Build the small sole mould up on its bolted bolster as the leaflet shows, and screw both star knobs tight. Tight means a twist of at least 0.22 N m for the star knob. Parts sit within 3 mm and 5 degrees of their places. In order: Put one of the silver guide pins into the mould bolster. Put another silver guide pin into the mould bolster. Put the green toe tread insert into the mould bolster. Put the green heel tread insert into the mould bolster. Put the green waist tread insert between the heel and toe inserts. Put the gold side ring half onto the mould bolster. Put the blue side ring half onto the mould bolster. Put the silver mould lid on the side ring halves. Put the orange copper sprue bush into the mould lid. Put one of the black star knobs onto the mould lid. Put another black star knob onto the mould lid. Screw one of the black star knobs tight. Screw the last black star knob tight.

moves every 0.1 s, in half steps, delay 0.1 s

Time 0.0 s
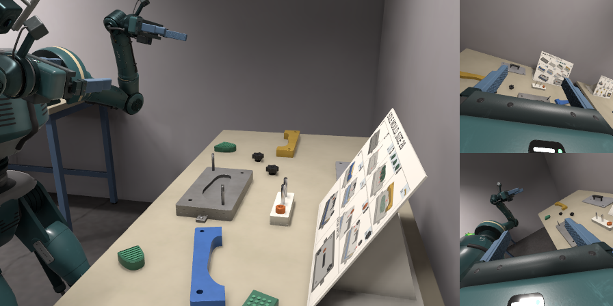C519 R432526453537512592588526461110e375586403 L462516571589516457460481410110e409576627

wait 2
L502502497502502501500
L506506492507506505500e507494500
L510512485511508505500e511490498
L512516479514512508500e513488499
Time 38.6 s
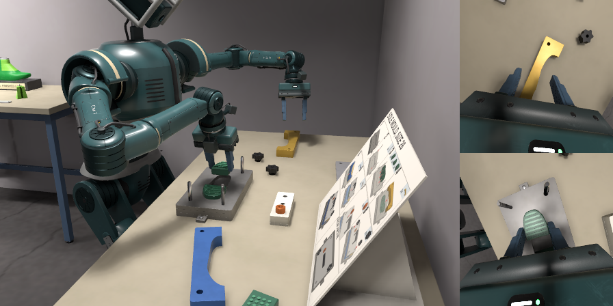C519 R495605526513594532593499464046e438566453 L558595617496593463400500510059e506547689

L499530504
L499512502501504498500
L500500500501500498500
hold
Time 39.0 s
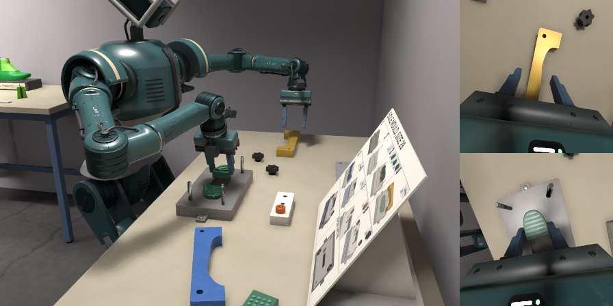C519 R495606527512594533594499466046e439567454 L557601618491593464403500525059e507549688

hold
hold
hold
R498504496500502500500
R497510493
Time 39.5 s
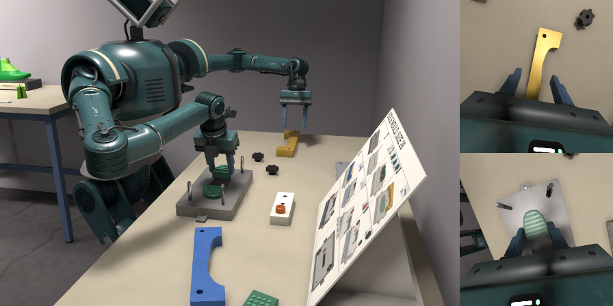C519 R495606527512594533594499466046e439567454 L557601618491593465403500525059e507549688

R499516494
R501518498
R500516503
R500514503
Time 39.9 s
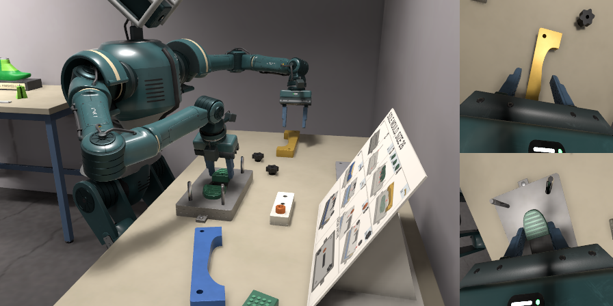C519 R495609526513594532594499465046e437568454 L557601618491593465403500525059e507549688

R500510503
hold
hold
hold
hold
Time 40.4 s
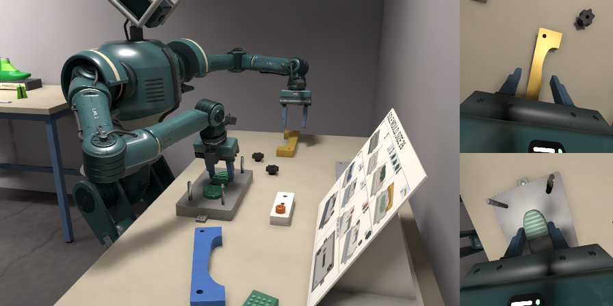C519 R495611526512594532594499465046e437569454 L557601618491593465403500525059e507549688

R500504500500500500511
hold
hold
hold
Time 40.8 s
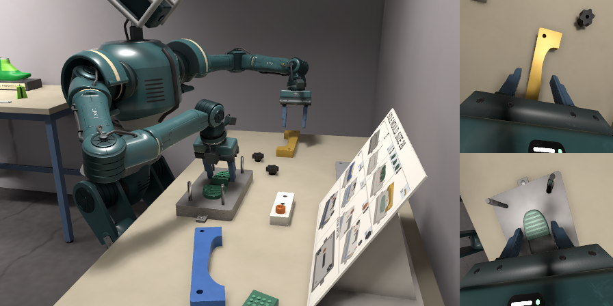C519 R495611526512594532594499465057e437569454 L557601618491593465403500525059e507549688

R500492500
R500474500
R505452489500504500500
R514440473501512498500
R526448445501522498503
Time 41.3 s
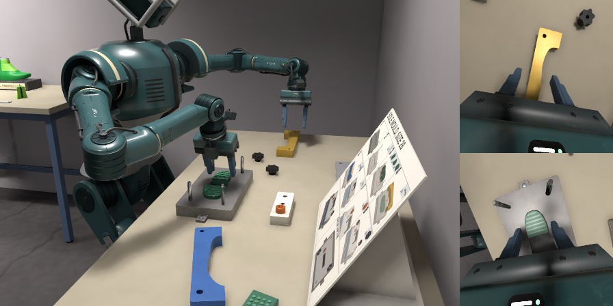C519 R495606525513594532593499465057e438567453 L557601618491593465403500525059e507549688

R537468416501532498500
R545482397503538500505
R548486392504542498500
R548488392502542497500
